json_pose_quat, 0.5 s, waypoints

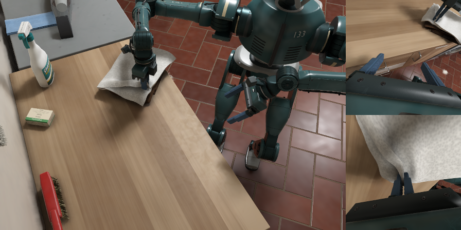R 376 -434 64, 5 0 -100, -100 5 -5, 6. L 422 -101 125, 21 -67 -71, -95 -30 0, 101. Camera 1099 -91 940, -57 -18 -80, -32 95 2
{"right": {"position": [0.376, -0.434, 0.064], "rotation": [0.020, -0.690, 0.723, -0.017], "gripper": 0.006}, "left": {"position": [0.422, -0.101, 0.125], "rotation": [0.226, 0.747, -0.544, 0.308], "gripper": 0.101}}

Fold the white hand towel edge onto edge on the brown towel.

{"right": {"position": [0.384, -0.434, 0.076], "rotation": [0.021, -0.690, 0.724, -0.016], "gripper": 0.005}, "left": {"position": [0.423, -0.101, 0.125]}}
